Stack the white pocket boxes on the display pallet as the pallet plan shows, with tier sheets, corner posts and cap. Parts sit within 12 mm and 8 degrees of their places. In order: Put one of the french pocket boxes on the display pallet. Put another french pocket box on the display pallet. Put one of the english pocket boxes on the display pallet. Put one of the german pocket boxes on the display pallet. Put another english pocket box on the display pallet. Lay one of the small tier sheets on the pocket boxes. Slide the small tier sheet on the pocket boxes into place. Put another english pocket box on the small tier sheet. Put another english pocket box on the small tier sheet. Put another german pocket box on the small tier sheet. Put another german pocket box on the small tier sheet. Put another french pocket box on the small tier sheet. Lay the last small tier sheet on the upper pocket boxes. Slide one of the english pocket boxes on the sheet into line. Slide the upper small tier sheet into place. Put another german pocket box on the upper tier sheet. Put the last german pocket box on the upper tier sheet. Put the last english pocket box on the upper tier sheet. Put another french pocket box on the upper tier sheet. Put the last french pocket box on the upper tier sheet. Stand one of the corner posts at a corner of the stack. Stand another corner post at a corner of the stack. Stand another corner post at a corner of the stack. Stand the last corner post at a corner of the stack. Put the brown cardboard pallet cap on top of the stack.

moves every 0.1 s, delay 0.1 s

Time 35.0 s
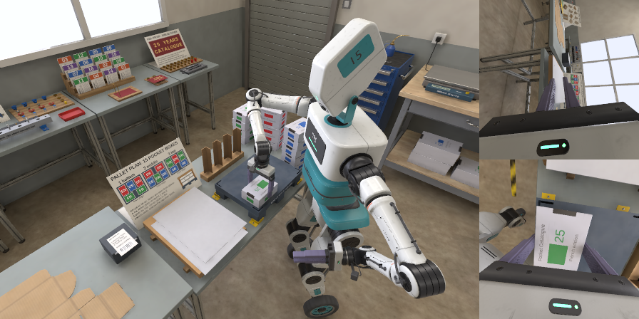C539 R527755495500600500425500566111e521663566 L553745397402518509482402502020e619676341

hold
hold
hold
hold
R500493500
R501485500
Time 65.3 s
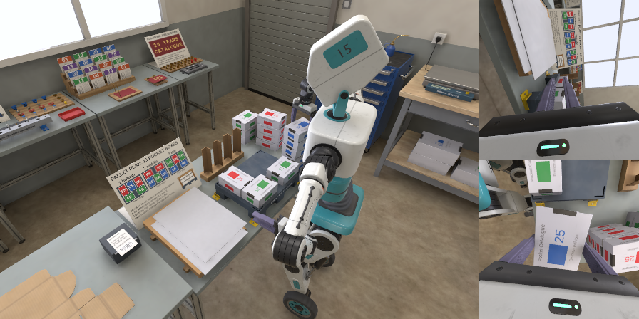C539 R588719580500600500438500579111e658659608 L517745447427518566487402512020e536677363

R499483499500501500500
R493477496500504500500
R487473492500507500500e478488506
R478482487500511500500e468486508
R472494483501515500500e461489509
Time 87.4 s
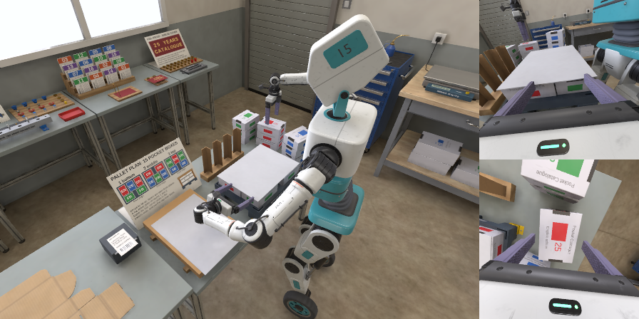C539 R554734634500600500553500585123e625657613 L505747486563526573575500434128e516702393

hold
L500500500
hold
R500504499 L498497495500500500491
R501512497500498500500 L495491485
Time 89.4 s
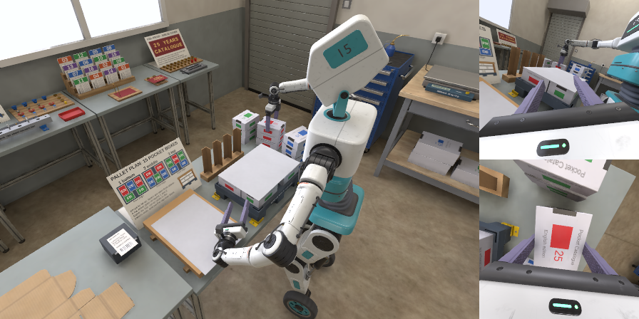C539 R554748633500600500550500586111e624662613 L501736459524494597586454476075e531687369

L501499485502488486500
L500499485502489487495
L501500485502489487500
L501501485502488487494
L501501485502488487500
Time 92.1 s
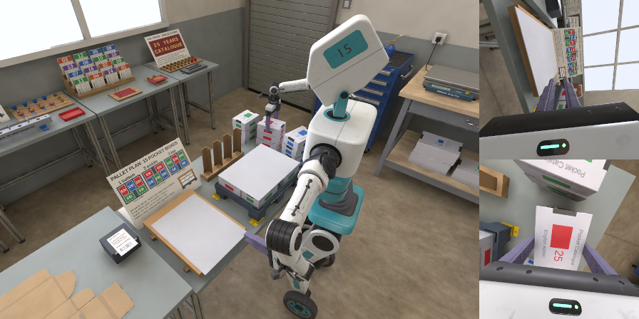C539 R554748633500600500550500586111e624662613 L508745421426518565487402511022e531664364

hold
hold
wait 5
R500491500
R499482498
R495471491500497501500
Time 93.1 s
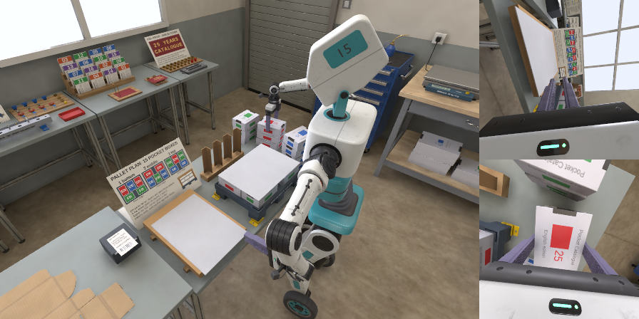C539 R554747633501600500550500586111e624662613 L508745421426518565487402511019e531664364

R491463481500493501500
R484466469500489500500
R479475460500486500500e486488498
R477481455500485500500e482488497
R478480455500484500500
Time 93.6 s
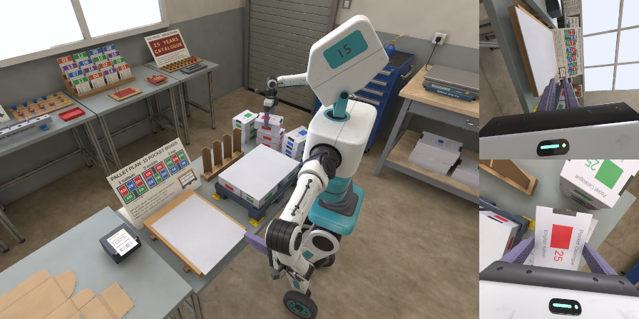C539 R546732618500600500534500594111e622657612 L508745421426518565487402511019e531664364

R478480455499484500500
R478480456499485500500 L500500500
R477481455500484500500
R477482455500484500500
R476486454500484500500
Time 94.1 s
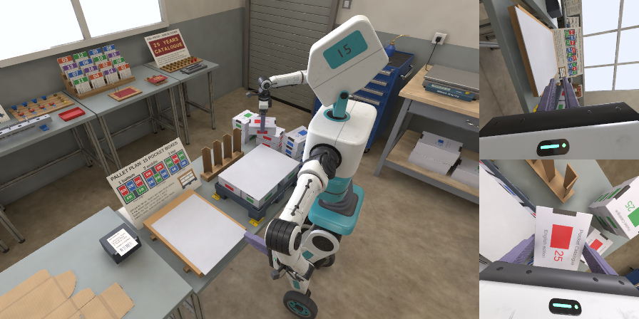C539 R535723596500600500507500600111e609652609 L508745421426518565487402511019e531664364

R477490453500484500500
R477496453499484501500e468494484
R476501453499483501500
R477504454500483500500
R477506453500484500500
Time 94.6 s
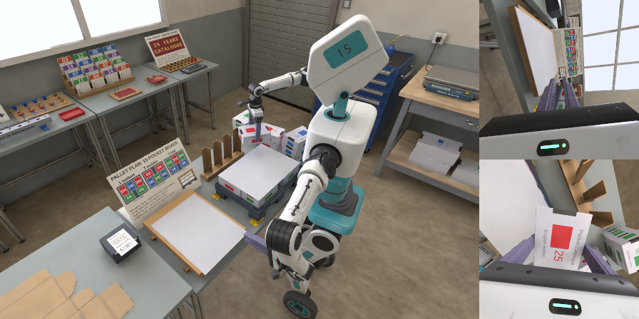C539 R521721568500600500472500596111e591649601 L508745421426518565487402511019e531664364

R476507454500484501500
R476507454500484501500
R477507454500484501500
R477507453499484500500
R477506453499484500500
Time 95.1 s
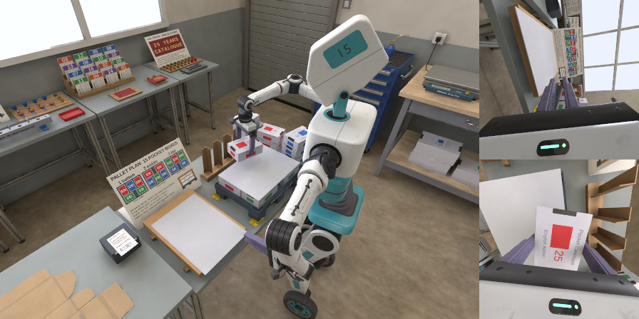C539 R507726542500600500444500583111e572653585 L508745421426518565487402511019e531664364

R478507455500484501500
R481512462500486501500
R485516471500490501500
R492518485500495501500
R498517496
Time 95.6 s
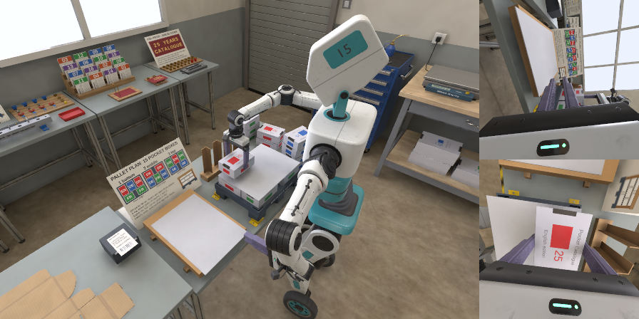C539 R497734522500600500425500566111e559658565 L508745421426518565486402511019e531664364

R500514501
R500509501500500500500
hold
R501499500
hold
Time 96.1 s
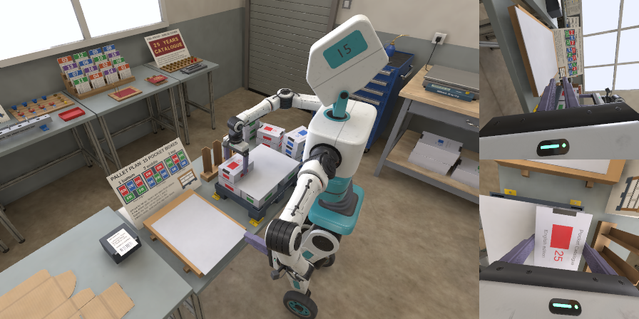C539 R497740522500600500425500566111e558662564 L508745421426518565487402511019e531664364

R500498501
R500500501500500500510
R500500500500500500504
hold
hold
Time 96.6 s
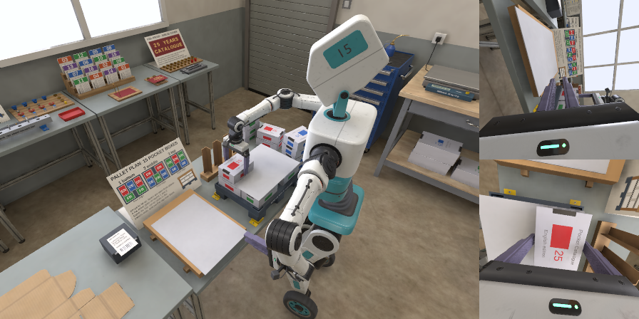C539 R497740522500600500425500566121e558662564 L508745421426518565487402511019e531664364

hold
hold
R501498500
R500491500
R500482500
R500477500
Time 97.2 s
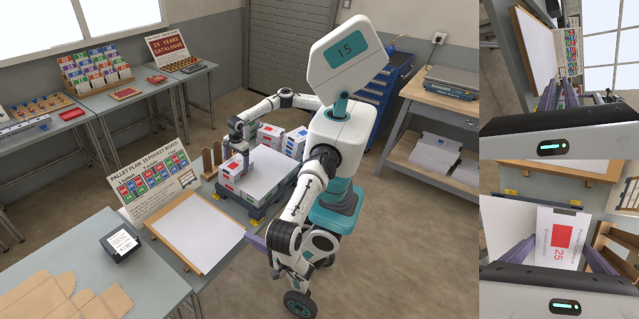C539 R497739522500600500425500566115e558661564 L508745421426518565487402511019e531664364

R501475502
R506476511500504500500
R511479522500508500500
R517491535500512500500
R522502543500515500503
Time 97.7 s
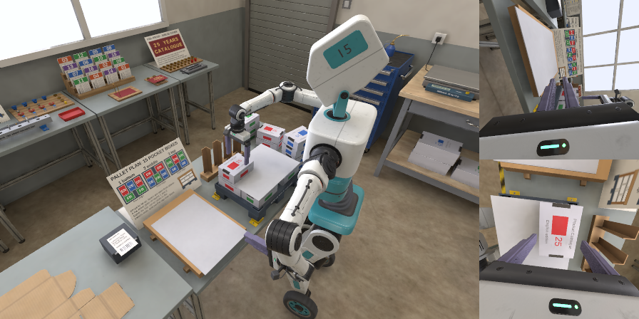C539 R499726527499600500429500570115e561654570 L508745421426518565487402511019e531664364

R524507546500516499500
R524508546500517499500e529499536
R523509546500517499500e530499533
R523509547500516499504e532501531
R524510546500516499500
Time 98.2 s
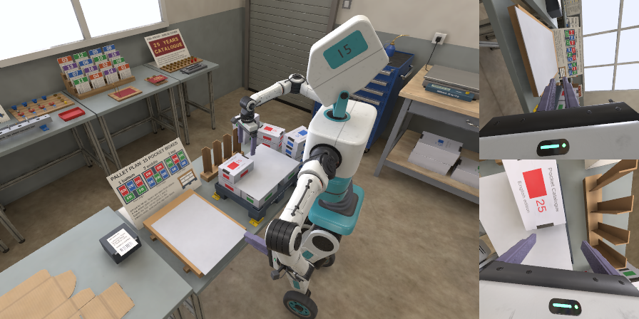C539 R512728551499600500454500589118e576654590 L508745421426518565487402511019e531664364

R524511546500516499500
R523511546500516499500
R523512546500516500500
R523512546500517500500
R524511546500517500500
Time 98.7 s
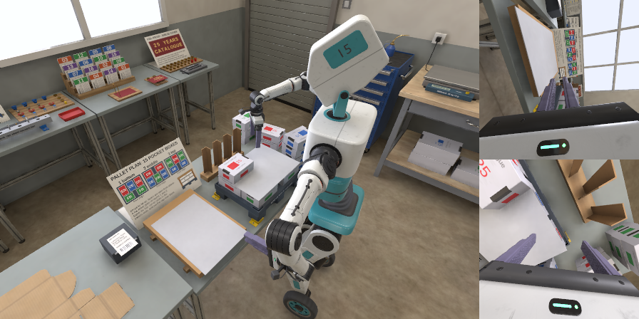C539 R525734577500600500483500599119e595656604 L508745421426518565487402511019e531664364

R524511546501516499500
R523511546501516499503
R523511546500516500500e527502508
R523511546500516500500e527502507
R523510546500516500500e524504505
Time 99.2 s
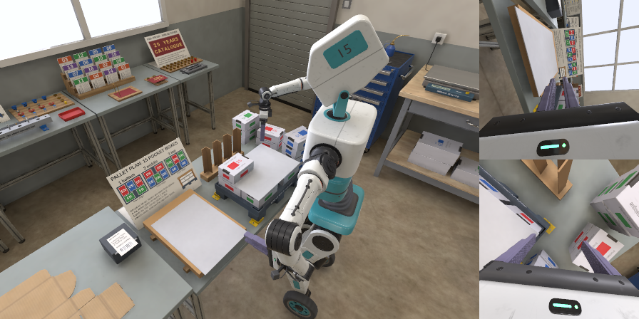C539 R538741602500600500515500599122e612659611 L508745421426518565487402511019e531664364

R523511546501516500500e520504504
R523512545501516500500e517504503
R521510542500515500500
R517508534500512500500
R511505523501508500500
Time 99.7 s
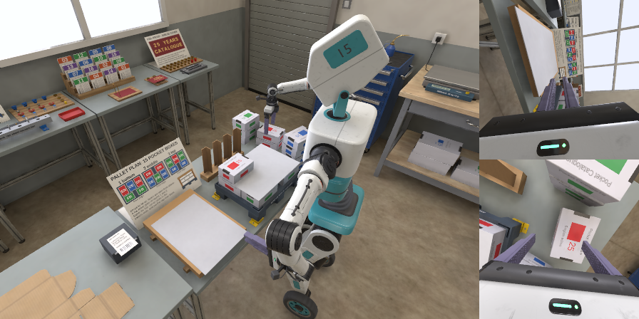C539 R551747627500600499544501590122e622661613 L508745421426518565487402511019e531664364

R506503512501504500500
hold
hold
hold
hold
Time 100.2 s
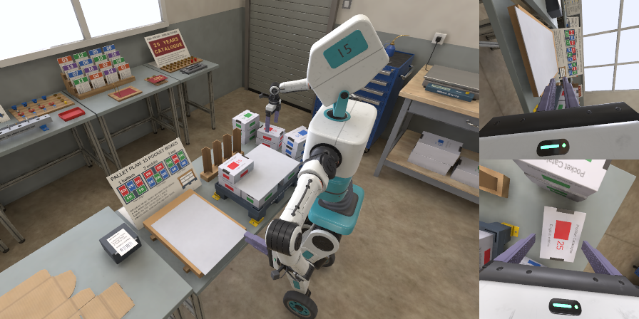C539 R554748633500600500550500586122e624662613 L508745421426518565487402511019e531664364

hold
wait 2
R499509502500501500500
R500517503500502500500
R500523502
R500525501
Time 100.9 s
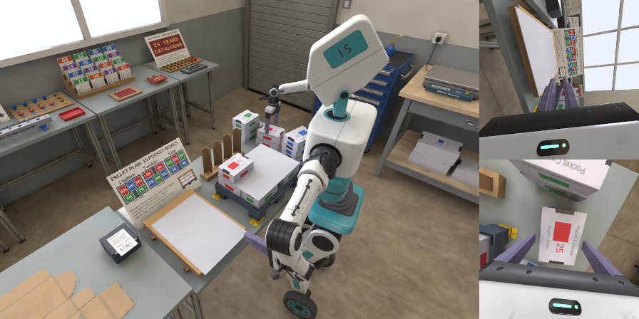C539 R554753634500600500552500586122e623664613 L508745421426518565487402511019e531664364

R500522500
R500517501
R500509501
R500503500
hold
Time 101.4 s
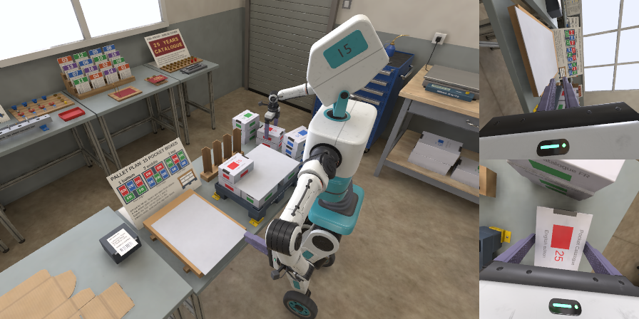C539 R554762634500600500552500586122e621668612 L508745421426518565487402511019e531664364

R500500500500500500460
R500500500500500500460
R500500500500500500460
R500500499500500500460
R500500499500500500490
R500500499500500500490
R500500499500500500490
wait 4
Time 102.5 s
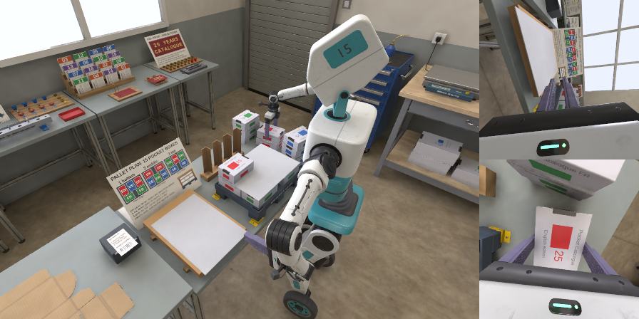C539 R554762634500600500552500586111e621668612 L508745421426518565487402511019e531664364

R500492500
R500483499500500500500
R497469496500497500500
R495458488500494500500
R492456478500489500500
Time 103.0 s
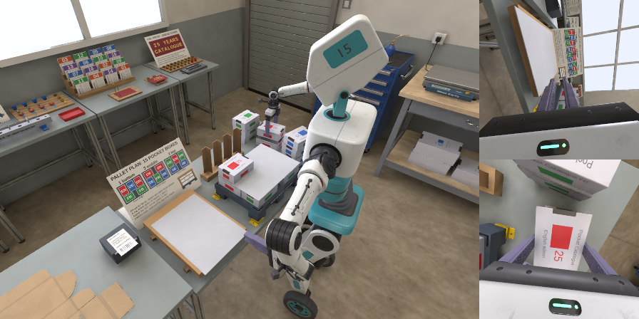C539 R554754633500600500549500587111e622665612 L508745421426518565487402511019e531664364

R490459470500484500500e502483500 Le500500500
R489462466500482500500e498485500
R489462466499481500500e496485499
R489462466499481500500
R489462466500482500500
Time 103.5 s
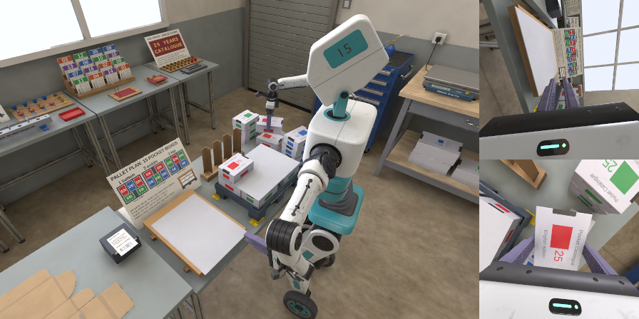C539 R548733616500600500519500598111e623657613 L508745421426518565487402511019e531664364

R488462465500482501500
R489464465499482500500
R489470465499482500500
R488477466500482500500
R489486466500482500500
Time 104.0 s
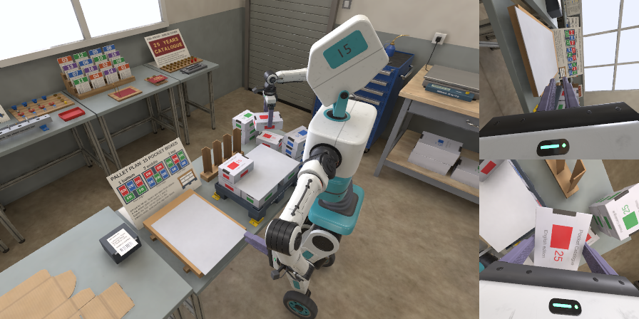C539 R542716597500600500485500599111e617651611 L508745421426518565487402511019e531664364

R490493466500482500500
R490500467500482500500e483497495
R490506467499482500500e481498494
R490513466499482500500e479502493
R489519465500482500500e477505492
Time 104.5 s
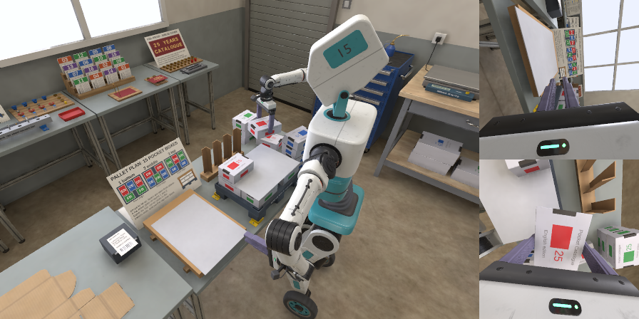C539 R537715581500600500455500589111e606649608 L508745421426518565487402511019e531664364

R489523465500482500500e476507491
R489524467500483501500
R492526472500486501500
R494526479500489500500
R497523489499494500500
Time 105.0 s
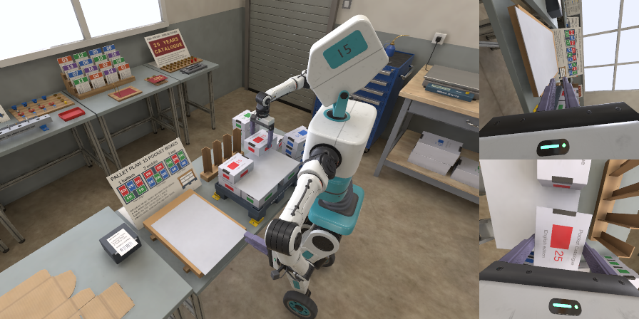C539 R531731562500600500427500568111e594653603 L508745421426518565487402511019e531664364

R499519497
R500514501
R501509501
R500503500
hold
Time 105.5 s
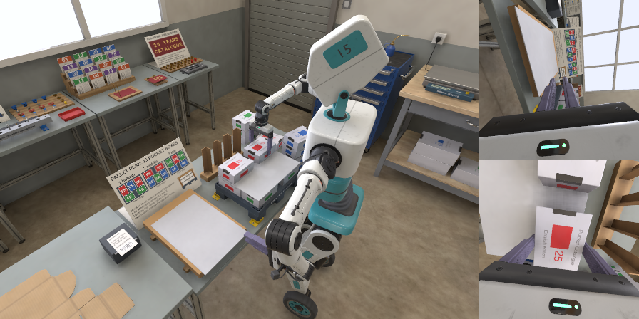C539 R530740560500600499425500566111e591659602 L508745421426518565487402511019e531664364

hold
R503495502
R505493505
R507494507
R509497507
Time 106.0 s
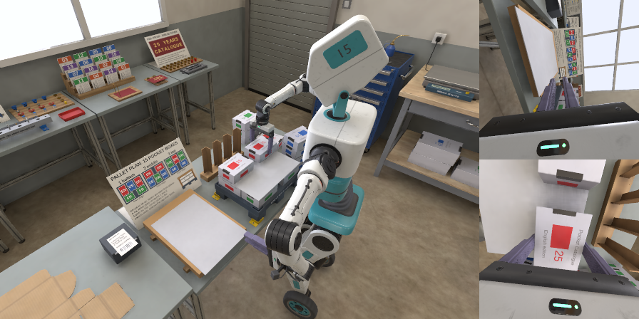C539 R531739562500600499425500566111e593659603 L508745421426518565487402511019e531664364

R509498508
R509497509
R509497509
R509498508
R507500506
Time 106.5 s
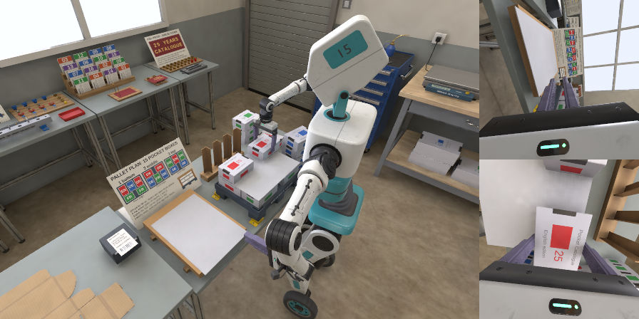C539 R536739566500600499425500566111e599658606 L508745421426518565487402511019e531664364

R504502504
R502501502
hold
R500498500
hold
R500500500500499500510
R500500500500499500504
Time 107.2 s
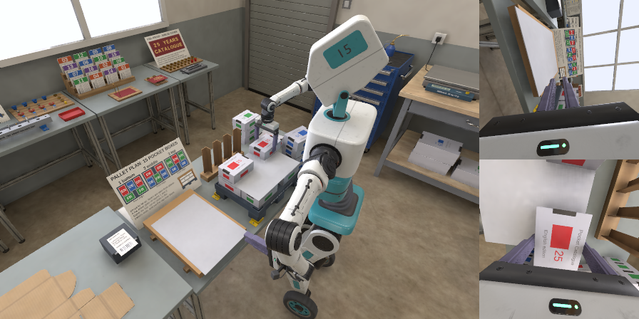C539 R538740568500600500425500566111e601659607 L508745421426518565487402511019e531664364

hold
hold
hold
hold
hold
hold
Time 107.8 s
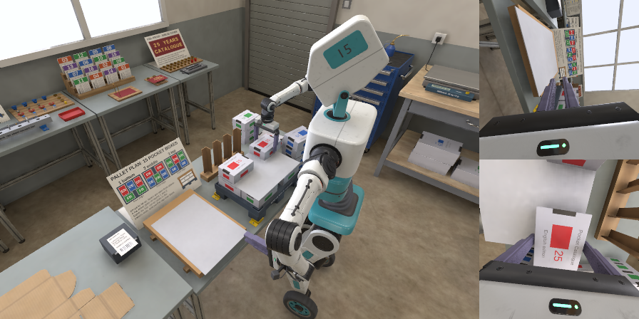C539 R538740568500600500424500565121e601659607 L508745421426518565487402511019e531664364

hold
hold
R500498500
R500491500
R500482500
R500476500
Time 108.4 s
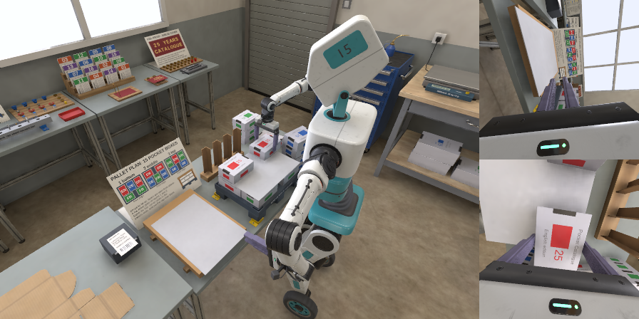C539 R538739568500600500424500565115e601658607 L508745421426518565487402511019e531664364

R502475500e501485499
R510473502500501500500
R521474505500503499500
R533481509500504499500
R543491511500504500505
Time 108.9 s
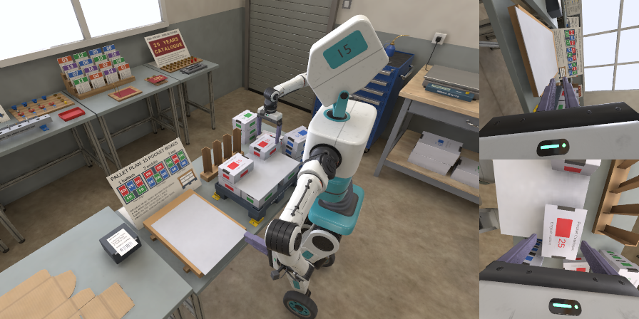C539 R543725569500600500426500567115e607652609 L508745421426518565487402511019e531664364

R547495512500505500500
R547496512500505499506
R546496512500505499500
R547497512500505499500
R546498511500505499500
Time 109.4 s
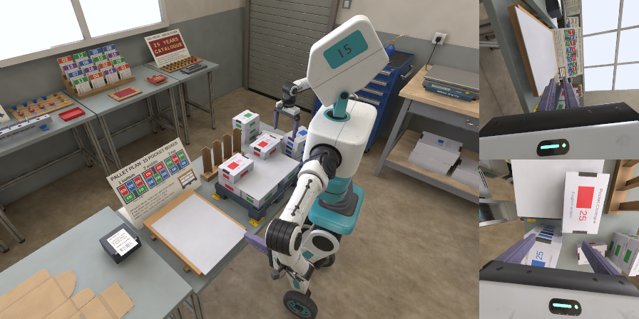C539 R567721575499600500432500573121e633653613 L508745421426518565487402511019e531664364

R542498511500505499500
R533498509500504499500
R523499506500502499503
R511500503500501499500
hold
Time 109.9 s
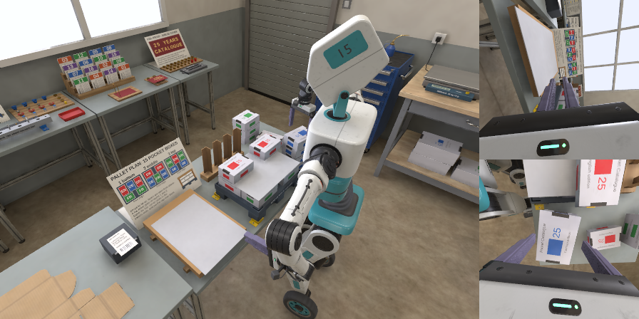C539 R587720580499600500438500578121e657658608 L508745421426518565487402511019e531664364

R500500500
hold
hold
hold
R502508499500501500500
R504517498500502500500
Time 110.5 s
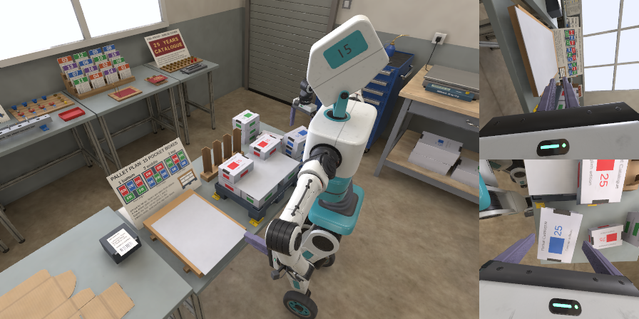C539 R588720580500600500438500579124e658658608 L508745421426518565487402511019e531664364

R503523499
R501524500
R500522500
R500517500
R500509500
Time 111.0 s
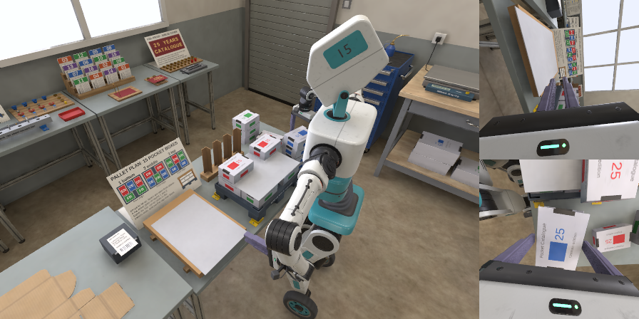C539 R589731580500600500440500580124e659660608 L508745421426518565487402511019e531664364

hold
hold
R500500500500500500460
R500500500500500500460
R500500500500500500460
hold
